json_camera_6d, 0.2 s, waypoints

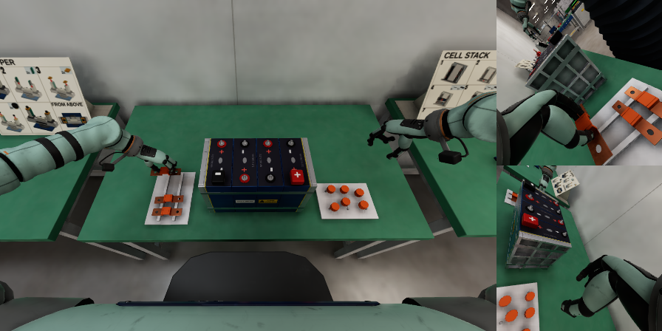R 344 -44 525, 0 54 84, -65 -64 41, 26, tips 13 13 104, 13 66 105, 5 37 62. L -283 16 683, 0 53 85, -100 2 -2, 25, tips 13 -21 104, 17 -58 105, 3 -58 105. Base. Head 0 54. Camera 702, 0 -54 -84
{"right": {"position": [0.344, -0.044, 0.525], "rotation": [-0.762, 0.545, -0.349, -0.648, -0.641, 0.411], "gripper": 0.026, "thumb": [0.013, 0.013, 0.104], "index": [0.013, 0.066, 0.105], "middle": [0.005, 0.037, 0.062]}, "left": {"position": [-0.283, 0.016, 0.683], "rotation": [0.026, 0.847, -0.531, -1.000, 0.019, -0.018], "gripper": 0.025, "thumb": [0.013, -0.021, 0.104], "index": [0.017, -0.058, 0.105], "middle": [0.003, -0.058, 0.105]}, "base": [0.000, 0.000, 0.000], "head": [-0.001, 0.950]}

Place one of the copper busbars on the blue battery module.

{"right": {"position": [0.344, -0.044, 0.525], "rotation": [-0.762, 0.545, -0.350, -0.648, -0.642, 0.411], "gripper": 0.027, "thumb": [0.013, 0.012, 0.105], "index": [0.013, 0.066, 0.105], "middle": [0.005, 0.037, 0.063]}, "left": {"position": [-0.275, -0.011, 0.639], "rotation": [0.024, 0.843, -0.538, -1.000, 0.020, -0.013], "gripper": 0.010, "thumb": [0.015, -0.039, 0.099], "index": [0.017, -0.044, 0.101], "middle": [0.003, -0.052, 0.103]}, "base": [0.000, 0.000, 0.000], "head": [-0.001, 0.950]}
